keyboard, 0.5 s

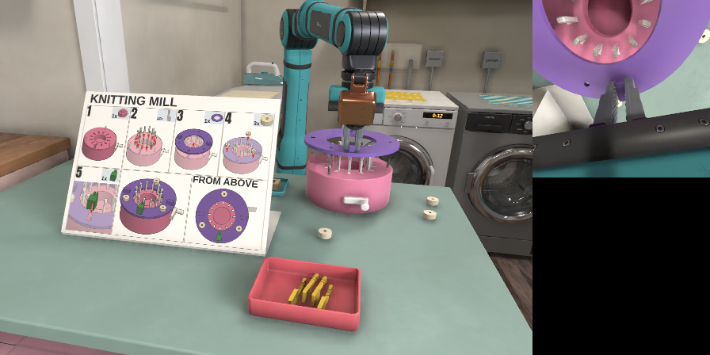R 187 236 837, 0 100 0, 98 0 -19, 11. Camera 399, 0 35 94, 100 -1 0

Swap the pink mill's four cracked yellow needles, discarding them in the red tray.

> f8 x11
